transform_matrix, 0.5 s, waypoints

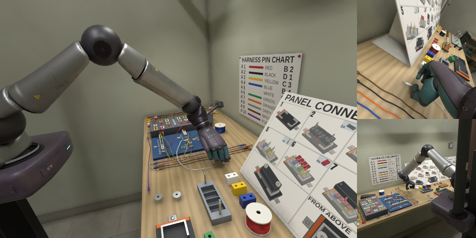R 695 4 28, 22 3 -97, 12 -99 0, 6, tips 18 32 106, 18 62 108, 6 43 74, -10 40 66, -21 39 60. Base. Camera 482 -495 405, 13 93 -35, 98 -18 -12
matrix: 0.967 0.116 0.225 0.695 0.113 -0.993 0.025 0.004 0.226 0.001 -0.974 0.028; gripper: 0.006; thumb: 0.018 0.032 0.106; index: 0.018 0.062 0.108; middle: 0.006 0.043 0.074; ring: -0.010 0.040 0.066; little: -0.021 0.039 0.060
base: 0.000 0.000 0.000

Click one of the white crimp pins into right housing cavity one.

matrix: 0.961 0.161 0.223 0.707 0.157 -0.987 0.035 0.006 0.225 0.002 -0.974 0.001; thumb: 0.017 0.032 0.106; middle: 0.006 0.044 0.075; ring: -0.010 0.040 0.065; little: -0.021 0.039 0.059
